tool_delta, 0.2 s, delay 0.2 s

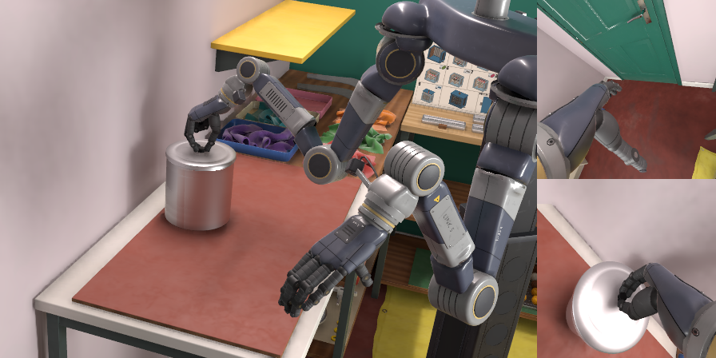R -107 700 1675, -1 100 0, -100 -1 0, 11, tips 15 32 124, 23 60 125, 6 57 125, -11 43 56, -22 42 51. L 148 609 906, 0 100 0, 86 0 50, 96, tips 15 29 113, 21 -123 113, 4 -123 114, -13 -124 111, -29 -119 91. Base. Camera 910, 4 42 91, 100 -9 0

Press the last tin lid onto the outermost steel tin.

R500499509500500500489t502511497i500495498m500497499r500500500l500500500 L501499500t499500500i500500500m500500500r500500500l500499499 B500500500
